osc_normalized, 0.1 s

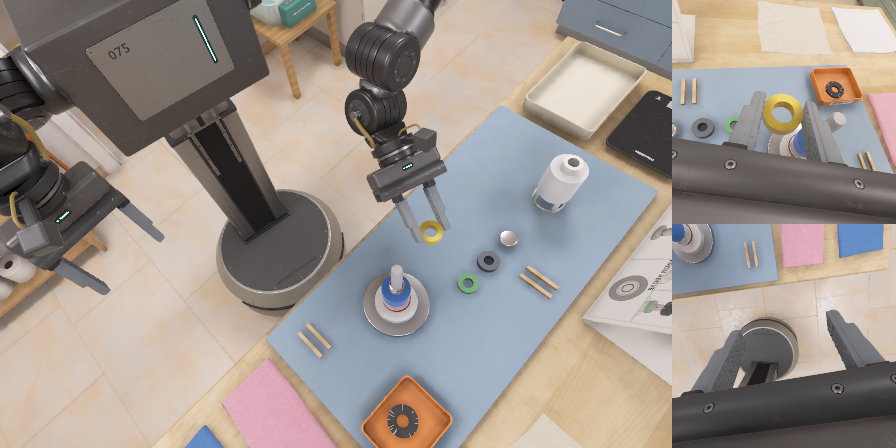R 486 -198 402, 25 7 -96, 26 -97 0, 80. L 645 184 255, 83 -13 -55, -16 -99 0, 36. Base. Camera 831 -43 840, -44 17 -88, 57 81 -12

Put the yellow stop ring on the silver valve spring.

[0.000, 0.000, 0.000, 0.000, 0.000, 0.000, -0.45, 0.013, -0.097, 0.004, 0.000, 0.001, -0.013, 0.42, 0.000, 0.000, 0.000]
